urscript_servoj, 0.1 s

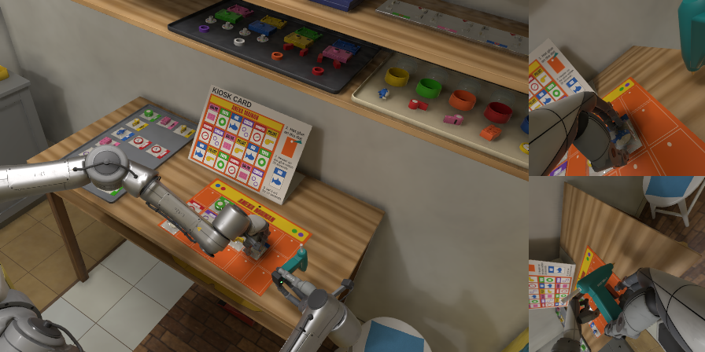R joints 31 61 -7 82 115 -82 88, 655 -386 124, 0 100 3, 42 3 -91, 46, tips 14 24 137, 28 109 136, 8 64 128, -14 64 126. L joints 100 -2 -102 58 70 -65 99, 719 -225 36, 0 0 -100, -99 -13 0, 42, tips 14 -21 134, 26 -79 135, 7 -79 135, -11 -47 61. Torso joints 613. Base. Camera 93 -716 1063, 58 45 -68, 68 -73 9
servoj([0.5413, 1.0642, -0.1276, 1.4246, 2.0020, -1.4272, 1.5426]) # right
rq_move(142) # right
set_thumb([0.014, 0.024, 0.137]) # right
set_index([0.028, 0.109, 0.136]) # right
set_middle([0.008, 0.064, 0.128]) # right
set_ring([-0.014, 0.064, 0.126]) # right
servoj([1.7442, -0.0363, -1.7847, 1.0111, 1.2212, -1.1421, 1.7264]) # left
rq_move(153) # left
set_thumb([0.014, -0.021, 0.134]) # left
set_index([0.026, -0.079, 0.135]) # left
set_middle([0.007, -0.079, 0.135]) # left
set_ring([-0.011, -0.047, 0.061]) # left
set_torso([0.613])
set_base([0.000, 0.000, 0.0000])

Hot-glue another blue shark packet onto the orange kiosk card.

servoj([0.5401, 1.0646, -0.1265, 1.4269, 2.0019, -1.4255, 1.5418]) # right
rq_move(179) # right
set_thumb([0.023, 0.069, 0.122]) # right
set_middle([0.006, 0.049, 0.120]) # right
set_ring([-0.012, 0.048, 0.119]) # right
servoj([1.7445, -0.0361, -1.7845, 1.0121, 1.2214, -1.1425, 1.7261]) # left
rq_move(190) # left
set_thumb([0.011, -0.036, 0.131]) # left
set_index([0.025, -0.071, 0.134]) # left
set_middle([0.006, -0.073, 0.133]) # left
set_base([0.000, 0.000, -0.0001])
